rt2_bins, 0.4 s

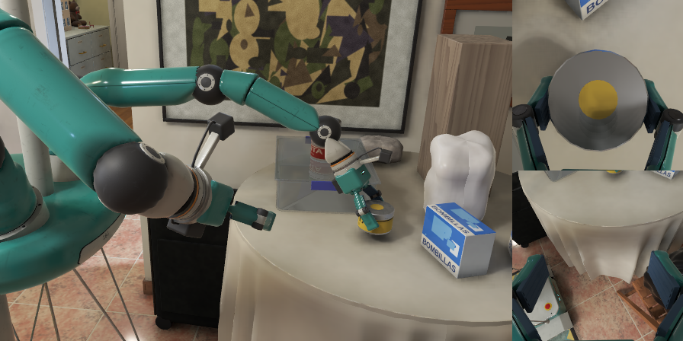R 539 -300 259, 35 79 -51, 90 -44 -7, 96. L 804 109 52, 57 -23 -79, -38 -92 0, 77. Camera 629 -918 573, -10 92 -38, 99 11 2

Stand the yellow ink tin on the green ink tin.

0 127 128 128 128 128 128 0 117 150 195 128 128 140 75
